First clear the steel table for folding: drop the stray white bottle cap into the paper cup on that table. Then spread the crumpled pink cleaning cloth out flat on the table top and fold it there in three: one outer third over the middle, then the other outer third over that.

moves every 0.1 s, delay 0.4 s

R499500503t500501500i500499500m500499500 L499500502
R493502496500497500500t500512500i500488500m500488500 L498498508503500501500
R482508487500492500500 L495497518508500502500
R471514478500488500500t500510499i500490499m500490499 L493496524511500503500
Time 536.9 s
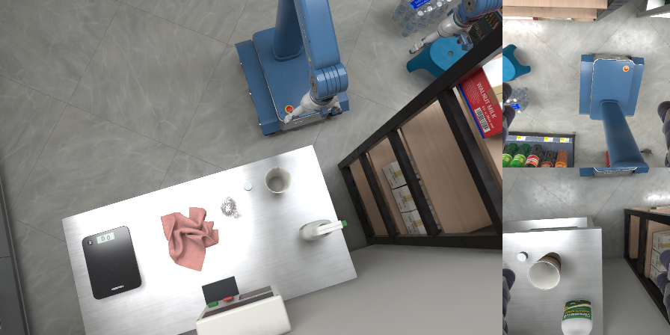C580 R542763334500600500596500529126t500425646i512574647m488574647e518677414 L641775395499600504404500471126t500575645i512426647m488426647e620671463

R464518472500486500500t500507499i500490499m500490499 L491495525513500504500
R461520469499484500500t500506500i500489500m500489500 L491496525513500504500
R461520469499484500500t500506500i500488500m500488500 L492500527513500503500
R462519471499484501500t500506500i500488500m500488500 L493507527511500503500
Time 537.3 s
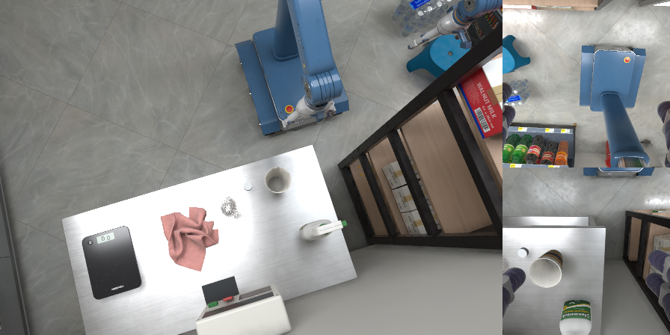C580 R535766329500600501592500539107t500437646i512561647m488561647e512680408 L639775401496599514404500471126t500575645i512426647m488426647e620671463

R461519471499484501500t500507500i500488500m500488500 L493513526508500502500
R462519472499484501500t500508500i500488500m500488500 L494520523
R464518474499486501500t500509500i500489500m500489500 L495525517500500500500
R467516477499487501500t500509500i500495500m500495500 L495527514497500499500
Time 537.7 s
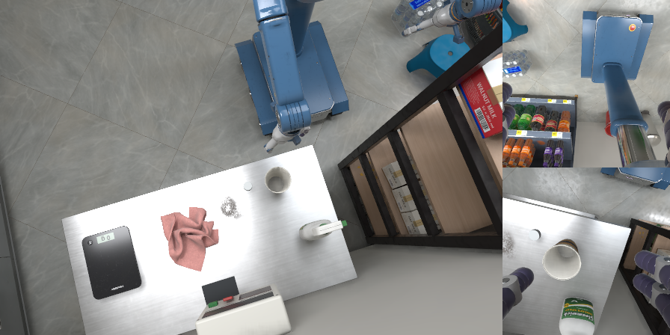C580 R520775314501600501580499560086t500445646i512548647m488548647e501689395 L636775412491595531404500471126t500575645i512426647m488426647e621671462

R471514481499488501500t500509500i500496500m500496500 L496526515496500499500
R476513487500490501500t500509500 L496524515495500499500
R481513493501492501500t500503500i500496500m500496500 L497521514495500499500
R488509498500495501500t500513498i500488498m500488498 L498517510496500498500
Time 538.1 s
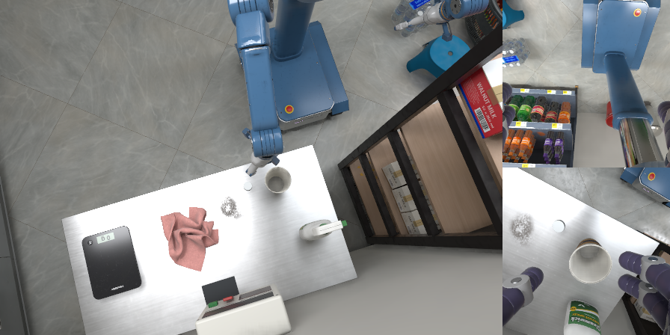C580 R505783302501600501565499576063t500455646i512535647m488535647e496702384 L633786419490594532404500471126t500575645i512426647m488426647e621672460

R494503503500498500500t500505499i500497499m500497499 L499512505496500498500
Rt500515497i500492498m500492498 L499507502496500499500
R499503509t500498501i500506501m500506501
hold
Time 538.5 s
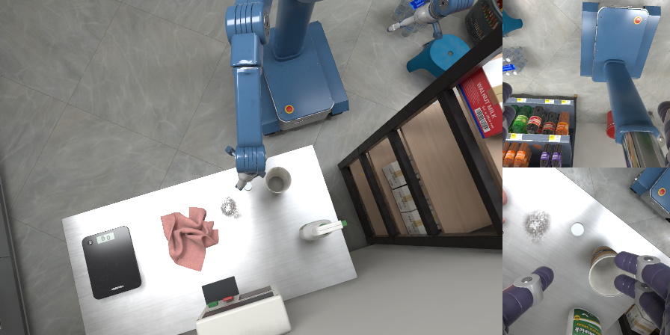C580 R497788295500600502555498583050t500464645i512530646m488530646e495711378 L632796424492596527404500471126t500575645i512426647m488426647e622672458

hold
hold
hold
hold
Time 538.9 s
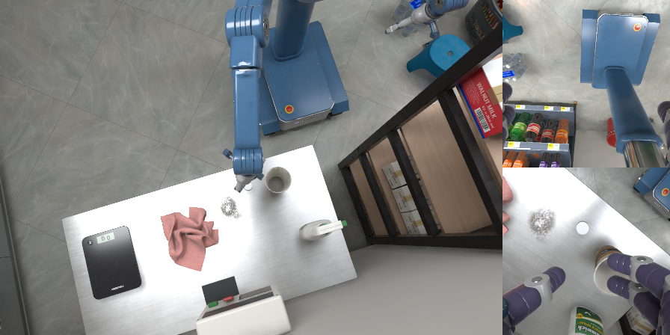C580 R497788294501600501555499584044t500469645i512530646m488530646e495712378 L632798424493597523404500471126t500575645i512426647m488426647e622673458

R499504512 L499498503
hold
R499504512
hold
hold
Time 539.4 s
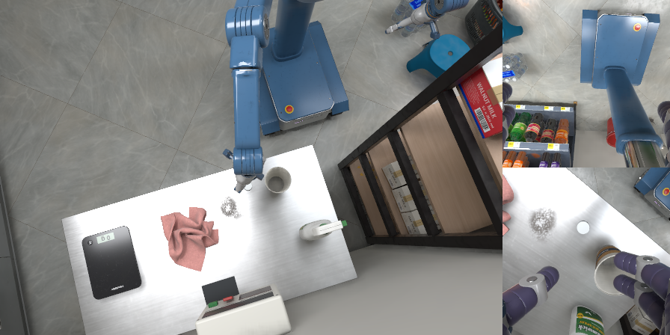C580 R497787294500600501555499584049t500466646i512533646m488533646e495712378 L632798424493597523404500471126t500575645i512426647m488426647e621672458

hold
R500508511e513531484 L500503502e506511479
R499514511e513537484 L500508502e506517479
R499520510e513544484 L499514502e506523480
R499525510501500500500e513547484 L499519501e506527478
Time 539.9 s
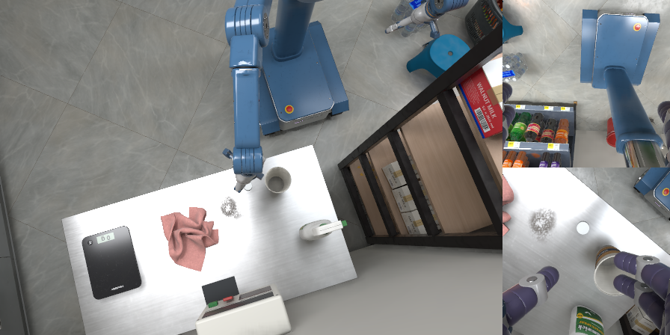C580 R497787294500600501555499584049t500466646i512533646m488533646e494711378 L632798424493597523404500471126t500575645i512426647m488426647e621672458

R499529510e513549484 L500524501e507530475
R499526509e513550484 L500523501e507530478
R499523508e513550484 L500520501e506529481
R499522508e513549484 L500519502e505528481
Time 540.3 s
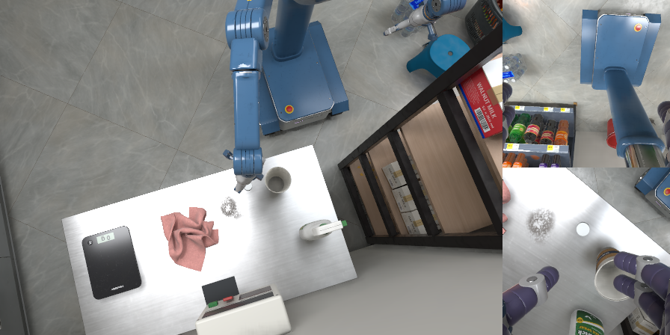C580 R497794294501600501555499584049t500466646i512533646m488533646e494717378 L632804424493597523404500471126t500575645i512426647m488426647e622678457

R499522508e513548484 L499519502e505527480
R499521508e513547485 L499519502e505527481
R498519508500501501500e512546486 L500517502e505526483
R498520507e512547486 L500518502e505527483
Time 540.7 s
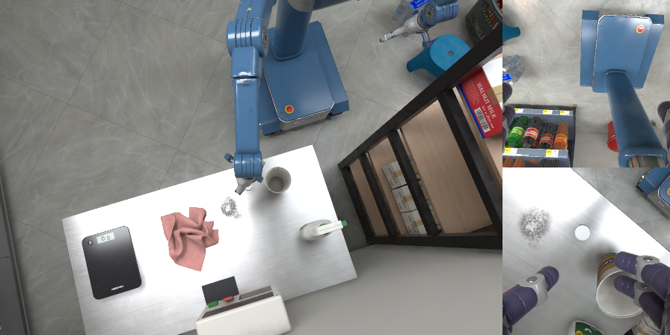C580 R497804294501600501554499584049t500466646i512533646m488533646e494727378 L632814424493597524404500471126t500575645i512426647m488426647e622688456

R499520507e512548485 L499518502e505528482
R499521507e512548485 L499520501e505528480
R498521506e512549485 L500520501e505528481
R498520505e512549485 L500519501e506528482
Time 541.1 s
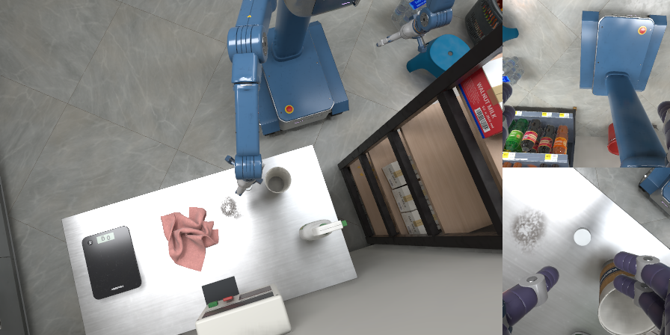C580 R497813294500600500555500584049t500466646i512533646m488533646e495735378 L632823424493597524404500471126t500575645i512426647m488426647e622697456

R498518505e512547485 L500518501e505527483
R498519506e511547486 L500519502e505527482
R498517506e511546486 L499517502e504527484
R498513506e511544486 L499512502e503524488
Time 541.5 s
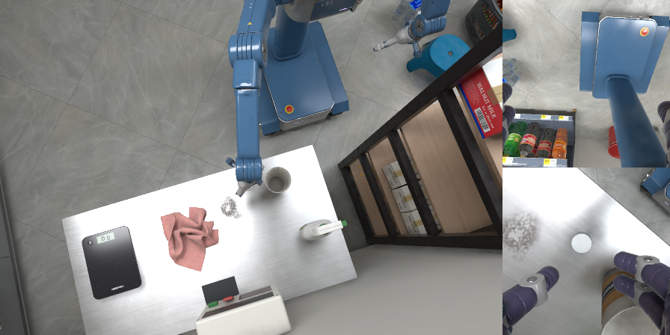C580 R497822294500600501555500584049t500466646i512533646m488533646e495745378 L632832424493597524404500471126t500575645i512426647m488426647e622706456

R499506505e512537486 L500505501e504517487
hold
hold
L499500502
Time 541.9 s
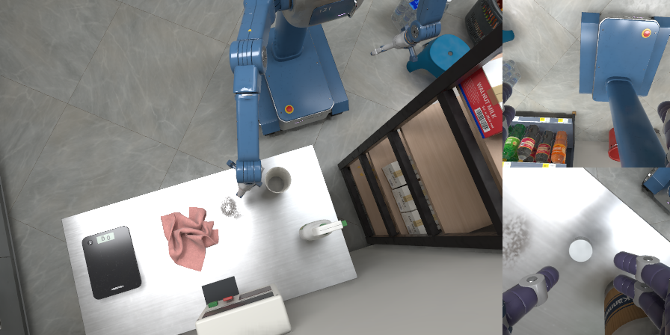C580 R497829294500600501555499584049t500466646i512533646m488533646e495753378 L632839424493597523404500471126t500575645i512426647m488426647e622714457

hold
Rt500501500i500499500m500499500
R495505505t500503500i500498500m500498500
R491513504t500508498i500495499m500495499
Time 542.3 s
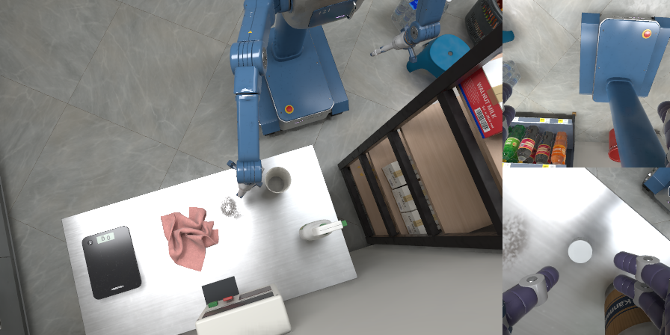C580 R497829294500600501555499584049t500466646i512533646m488533646e495754378 L632839424493597523404500471126t500575645i512426647m488426647e621714458

R490519503t500504500i500497500m500497500
R492520503t500498500i500500501m500500501
R496517504t500496501i500502501m500502501
R498513505
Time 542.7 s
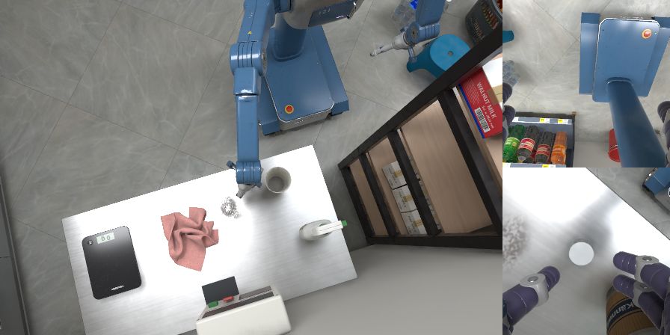C580 R495832294500600501555499584044t500470645i512531646m488531646e494756377 L632839424493597523404500471126t500575645i512426647m488426647e621714458

R499508507
R498503506
hold
hold
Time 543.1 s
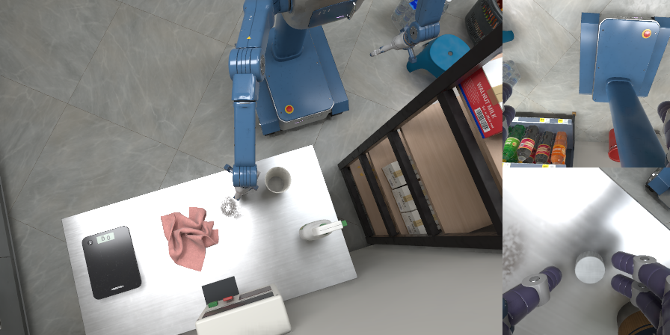C580 R494840293500600501555499584045t500468645i512531647m488531647e494759375 L632839424493597523404500471126t500575645i512426647m488426647e621714458

hold
hold
hold
R499498506
hold
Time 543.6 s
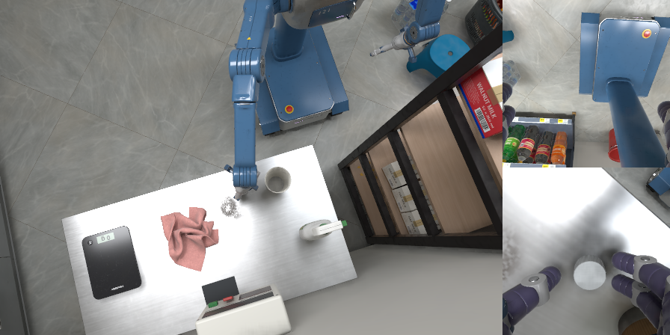C580 R494841293500600501555499584046t500468646i512531647m488531647e494760375 L632839424493597523404500471126t500575645i512426647m488426647e621714458

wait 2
R498500505
R498502505
R498503505
R498503506
R498503506
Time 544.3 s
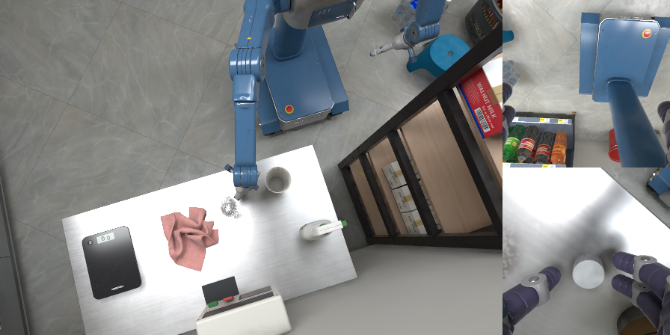C580 R494841293500600501555499584046t500468646i512531647m488531647e494759375 L632839424493597523404500471126t500575645i512426647m488426647e621714458

R498503505
R498504505
R499504505
hold
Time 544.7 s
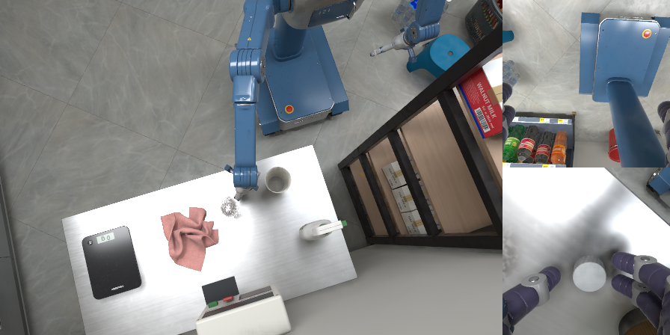C580 R494843293500600501555499584046t500468646i512531647m488531647e494760375 L632839424493597523404500471126t500575645i512426647m488426647e621714458

R498499505
R498499505 L499500501
hold
hold
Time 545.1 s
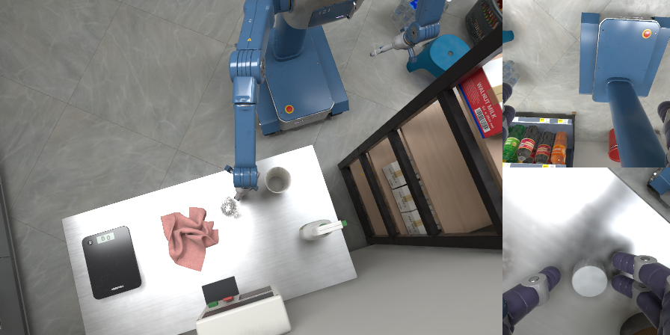C580 R494844293500600501555499584046t500468646i512531647m488531647e494761375 L632839424493597523404500471126t500575645i512426647m488426647e621714458

hold
hold
R498498505t500511500i500489500m500489500
R498497505t500512500i500487500m500488500
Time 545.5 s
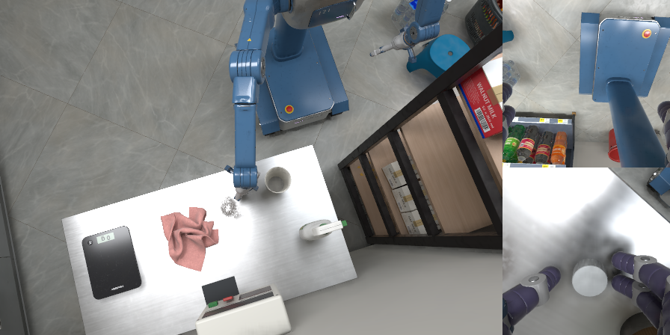C580 R494844293500600501555499584046t500468646i512531647m488531647e494761375 L632840424493597523404500471126t500575645i512426647m488426647e621715458

Rt500503499i500498499m500498499
Rt500505499i500495499m500495499
Rt500509497i500493498m500492498
Rt500513497i500489498m500489498
R498496506t500510497
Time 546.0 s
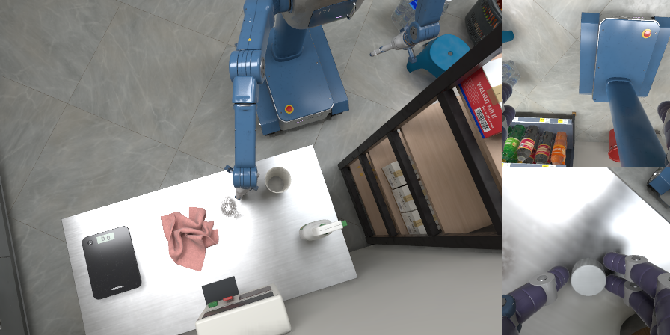C580 R494844293500600501555499584028t500477646i512522647m488522647e494761375 L632840424493597523404500471126t500575645i512426647m488426647e621715458

R499482507m500489497
R499465507t500507498i500496499m500490497
R499450508t500506498i500498499m500492497
R500442509
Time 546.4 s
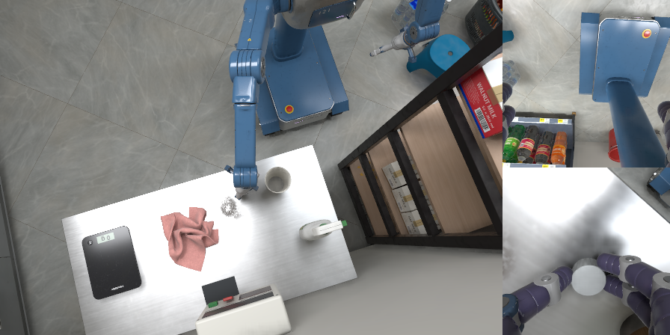C580 R494843293500600501555499584022t500480645i512517646m488522647e494760375 L632840424493597523404500471126t500575645i512426647m488426647e621715458

R509445511t500507498i500497499m500492498
R521453513501500500500t500508498i500496499m500491498
R536472513t500509497m500490497
R545491513t500510497i500495499m500489497
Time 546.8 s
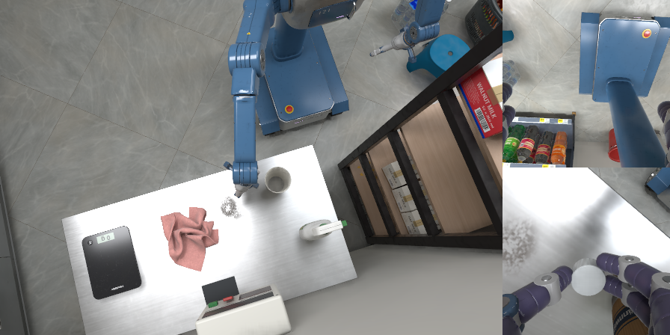C580 R494823293500600499555500584022t500480645i512517646m488521646e494753379 L632840424493597523404500471126t500575645i512426647m488426647e621715458

R544504512t500508497i500496499m500491497
R535510510t500507498i500497499 L500499501
R523516508
R512519507t500506498i500498499m500492498
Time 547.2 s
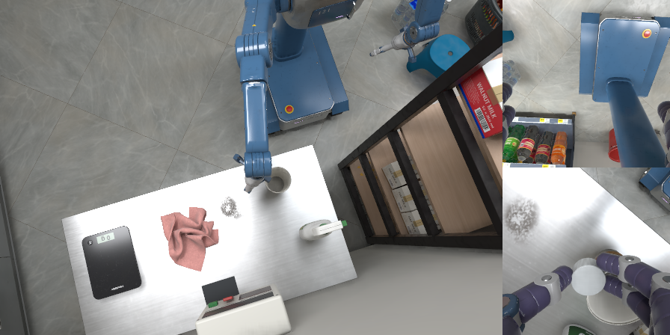C580 R508809295500600499555501584022t500480645i512517646m488521647e502747381 L632840424493597523404500471126t500575645i512426647m488426647e621715458

R504514507
R500506506
hold
hold
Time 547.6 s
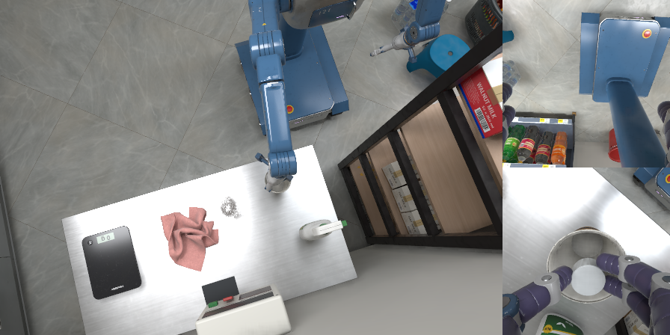C580 R520814296500600500555500584022t500480645i512517646m488521647e508747381 L632840424493597523404500471126t500575645i512426647m488426647e621715458

hold
R498501506500500500500
Rt500503499i500499500m500496499
Rt500499500i500499500m500499500
Rt500498500i500502500m500502500
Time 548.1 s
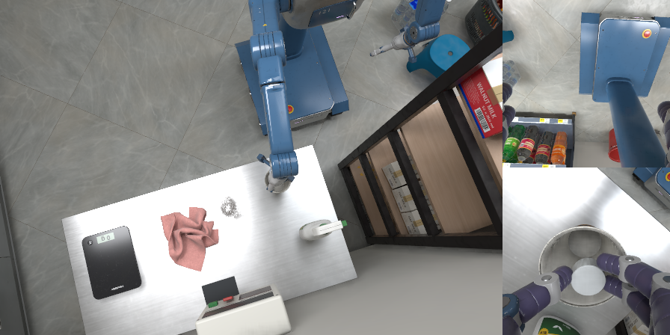C580 R520815296500600500555500584022t500480645i512517646m488521647e508747381 L632840424493597523404500471126t500575645i512426647m488426647e621715458

Rt500496500i500504500m500504500
Rt500493500i500510500m500508500
Rm500506500
Rm500503500
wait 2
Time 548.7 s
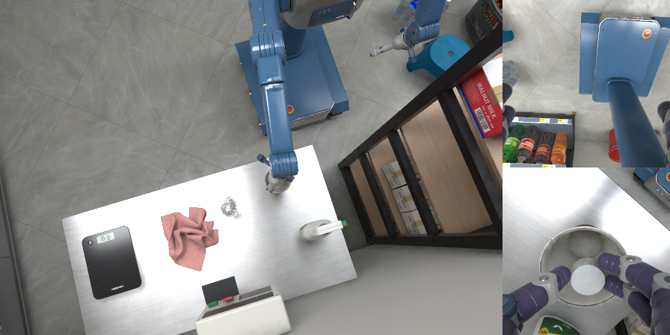C580 R520815296500600500555500584029t500476645i512520646m488524647e508747381 L632840424493597523404500471126t500575645i512426647m488426647e621715458

Ri500501501
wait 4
R498502507
hold
hold
hold
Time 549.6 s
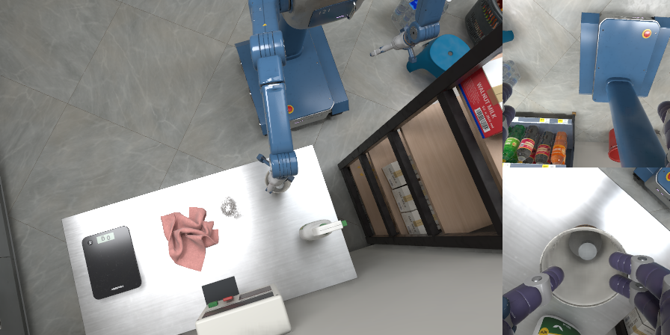C580 R520815296500600500555500584040t500471645i512528647m488529647e508747381 L632840424493597523404500471126t500575645i512426647m488426647e621715458

R485494501497506499500t500512500i500487500m500487500
R469487495494512499500
R454487491492518498500t500512500i500487499m500487499
R446493488490523497500t500503499i500497499m500497499
R443505486488527496500t500506498i500495498m500495498
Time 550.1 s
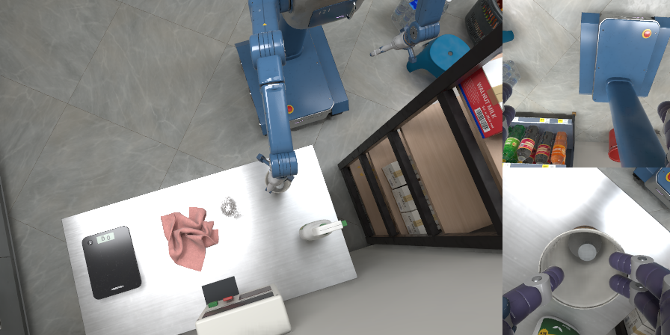C580 R520815296500600499555500583039t500471645i512528647m488528647e507746382 L632840424493597523404500471126t500575645i512426647m488426647e621715458

R444515486488528496500t500501500i500499500m500499500
R444519486488528497500t500505499i500496499m500496499
R444520487487528497500t500507497i500494498m500494498
R443520487487529497500t500501501i500499501m500498501
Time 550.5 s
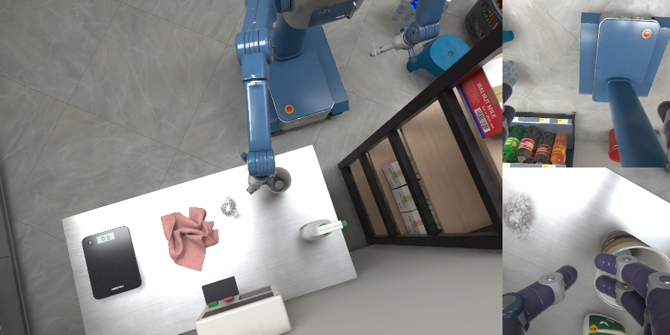C580 R500812289503599486577507563015t500484645i512515646m488516646e493746383 L632840424493597523404500471126t500575645i512426647m488426647e622715458

R444519487487529497500t500500501i500500501m500500501
R447519487488528498500t500495502i500503501m500503501
R450519489488526498500t500498501i500500501m500501500
R454518490489524498500
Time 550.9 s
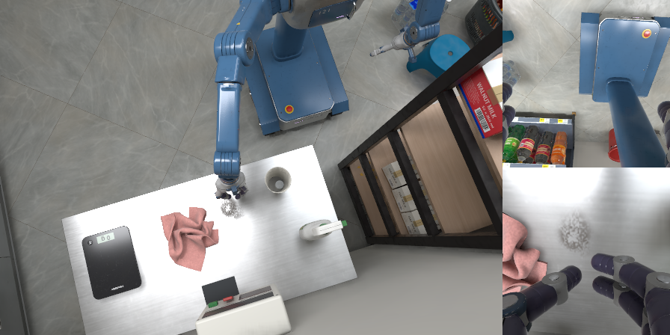C580 R477820280500595468596508525003t500490643i512510645m488511645e481752383 L632840424493597523404500471126t500575645i512426647m488426647e622715458

R461517493490521498500
R474520498493515499500
R487523503496508500500
R495522506498504500500
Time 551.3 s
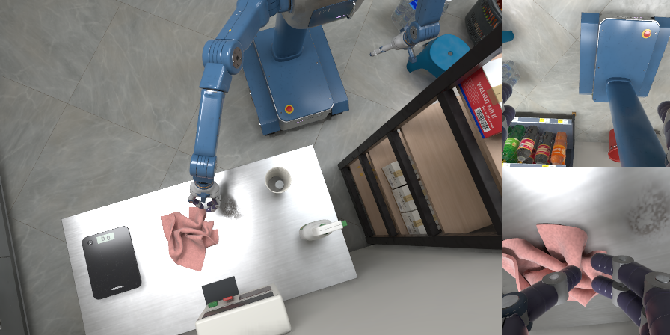C580 R454829272490589455599504485009t500486645i512512647m488512646e475762380 L632840424493597523404500471126t500575645i512426647m488426647e622715458

R499518508
R501509509
hold
R501499510i500501500
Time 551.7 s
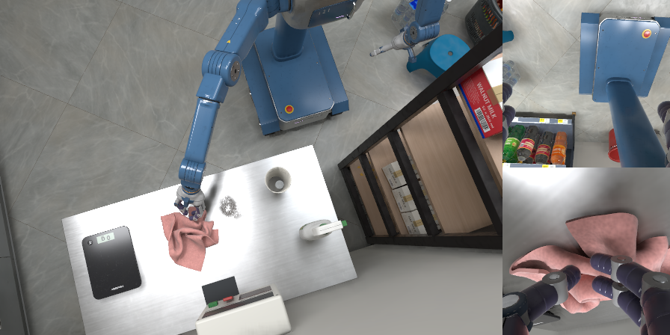C580 R444838268483585451594500467008t500486645i512512647m488512646e475772377 L632840424493597523404500471126t500575645i512426647m488426647e621715458

hold
R500499509
hold
R506499515504500499500i500502500
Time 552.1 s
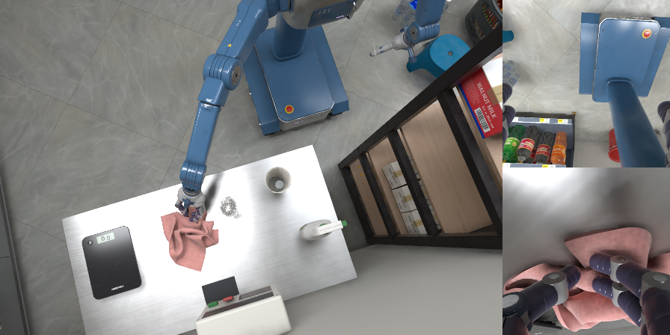C580 R444842268483585450594499467008t500486645i512511647m488512646e475773376 L632840424493597523404500471126t500575645i512426647m488426647e621715458

R515500524511499497500
R523500532515499496500
R527501536516498495500
R527501537515498495500
R526501536513498496500i500503501
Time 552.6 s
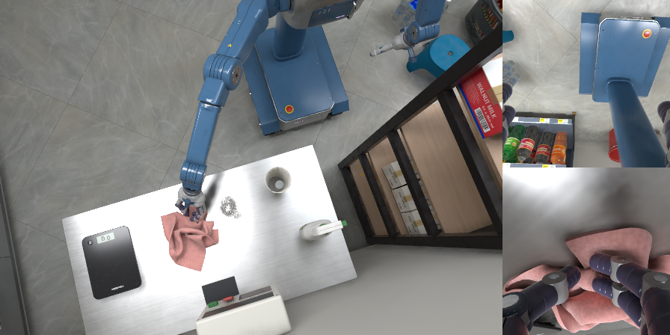C580 R446842269485587454595500467008t500486645i512511646m488512646e476773376 L632840424493597523404500471126t500575645i512426647m488426647e621715458

R527501534509497498500m500500501
R529501532504497500500i500503502
R531501530502496500500
R531501527501495500500
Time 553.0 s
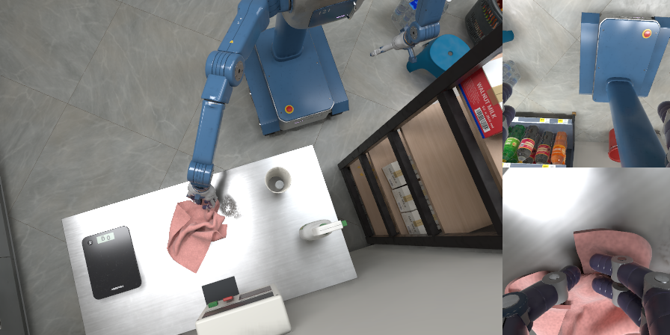C580 R458843281492596474596500471008t500486645i512511646m488512646e477765378 L632840424493597523404500471126t500575645i512426647m488426647e621715458

R531502523501495500500
R528502521501496500500m500502501
R525502519501496500500
R520502516501496500500
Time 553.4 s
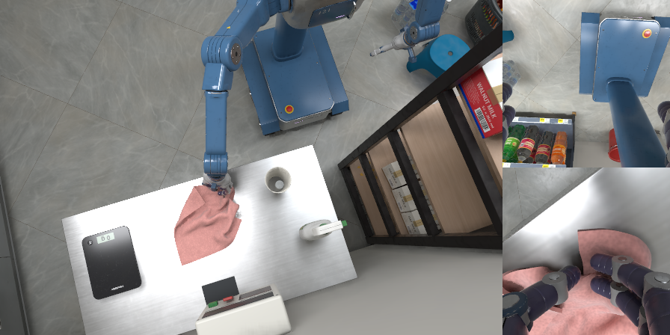C580 R472843293495597478598500478008t500486645i512512646m488511646e475752385 L632840425493597523404500471126t500575645i512426647m488426647e621715458

R513502512i500504502m500503501
R505502507
hold
Rm500503501
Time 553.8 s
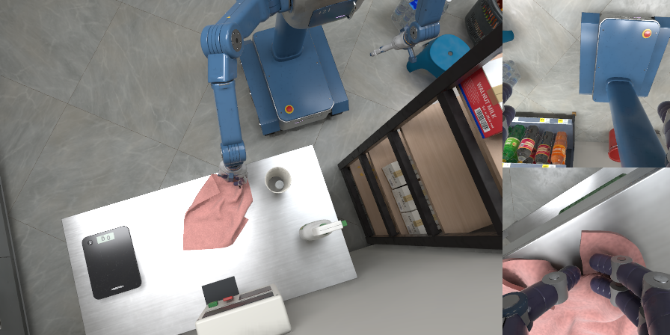C580 R485843300496598478599501485007t500486645i512511646m488511646e477746389 L632840424493597523404500471126t500575645i512426647m488426647e621715458

R497502503i500505502
R496494502500502500500m500504501
R495479499499505501500
R490474489496515502500m500503501
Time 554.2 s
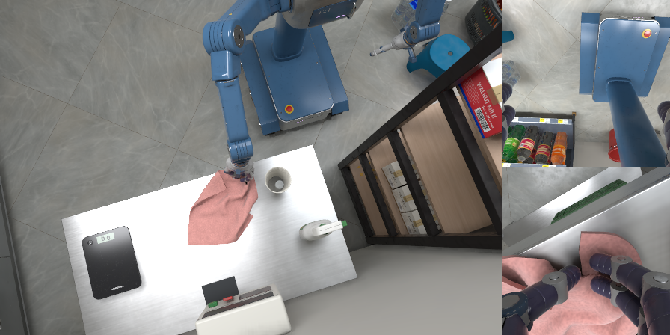C580 R488843302497598479599500486007t500486645i512511646m488511646e478745389 L632840424493597523404500471126t500575645i512426647m488426647e621715458

R482482476494529503500i500498499m500499500
R478493470493536504500
R480499471493534504500i500497498m500498499
R484504478494526503500i500498499
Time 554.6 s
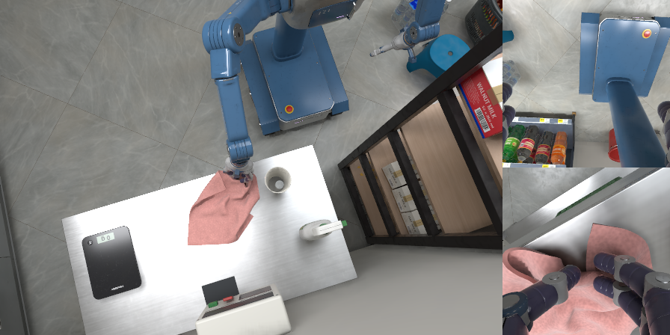C580 R486837299494597477597501476011t500486645i512515648m488514647e479743390 L632840424493597523404500471126t500575645i512426647m488426647e621715458

R491511491496514502500
R496511501498505501500
R497505504
hold
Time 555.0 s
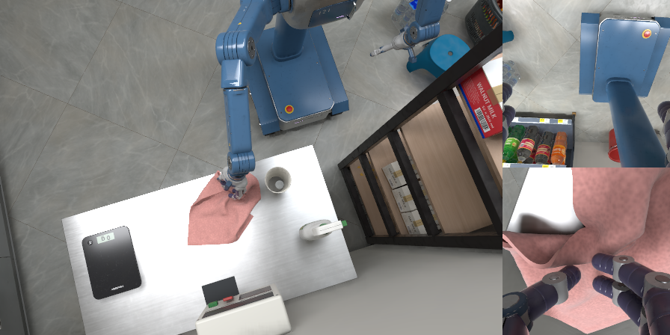C580 R478836286478594475576501435009t500486645i512513646m488512647e488751381 L632840424493597523404500471126t500575645i512426647m488426647e621715458

hold
hold
hold
hold
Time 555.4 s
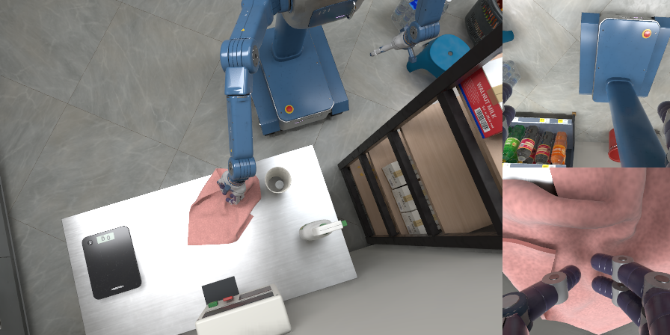C580 R478839285476594475573500432008t500486645i512512646m488512646e489754380 L632840424493597523404500471126t500575645i512426647m488426647e621715458

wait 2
R490503507
R481507511500501500500
R473506515
R470501517
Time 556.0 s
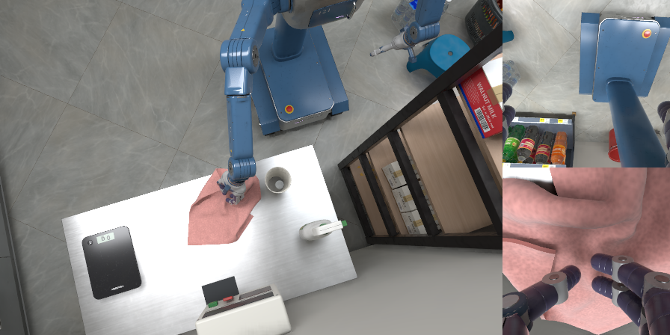C580 R478839285476594475573500432008t500486645i512512646m488512646e489753380 L632840424493597523404500471126t500575645i512426647m488426647e621715458

R469498518
R469497518
R469495518
R469492518
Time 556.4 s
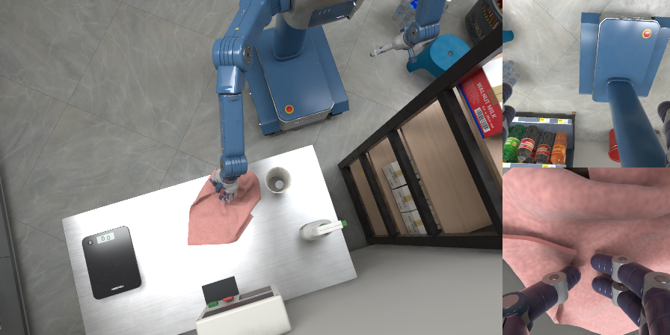C580 R468842289477594475573499432008t500486645i512512646m488512646e481753382 L632840424493597523404500471126t500575645i512426647m488426647e622715458

R469489518
R471487518
R472486518
R474486517
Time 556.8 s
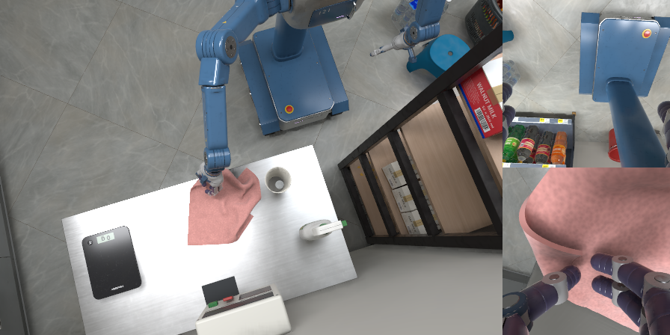C580 R456840294477594474573499432008t500486645i512512646m488512646e470753388 L632840424493597523404500471126t500575645i512426647m488426647e622715458

R476486516
R479488515
R487493511
R495497508
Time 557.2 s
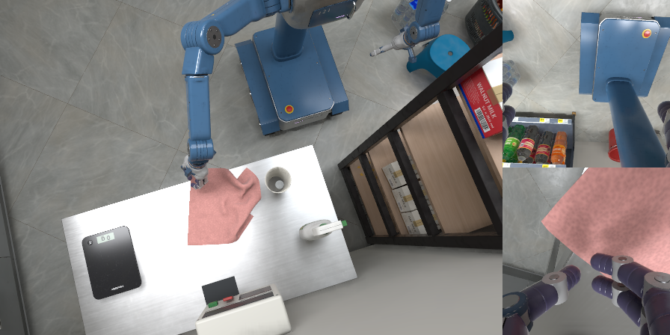C580 R444835299477594474573499432008t500486645i512512646m488512646e460753395 L632840424493597523404500471126t500575645i512426647m488426647e622715458

hold
hold
hold
hold
